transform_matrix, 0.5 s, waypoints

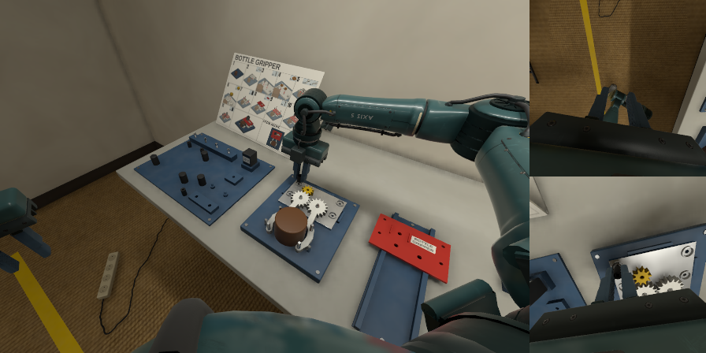R 501 -261 880, 0 0 -100, -82 -57 0, 13. L 399 310 938, 0 0 -100, 36 -93 0, 32. Base. Head -18 42. Camera 109 -26 1279, 71 -23 -67, -31 -95 0
right matrix: 0.573 -0.820 0.002 0.501 -0.820 -0.573 -0.003 -0.261 0.003 0.000 -1.000 0.880; gripper: 0.013
left matrix: 0.934 0.358 -0.001 0.399 0.358 -0.934 0.001 0.310 -0.001 -0.001 -1.000 0.938; gripper: 0.032
base: 0.000 0.000 0.000
head: -0.314 0.733

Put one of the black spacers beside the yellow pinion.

right matrix: 0.564 -0.826 -0.002 0.501 -0.826 -0.564 0.004 -0.260 -0.004 -0.001 -1.000 0.872; gripper: 0.000
left matrix: 0.936 0.351 0.001 0.399 0.351 -0.936 -0.001 0.309 0.001 0.001 -1.000 0.937
head: -0.312 0.733
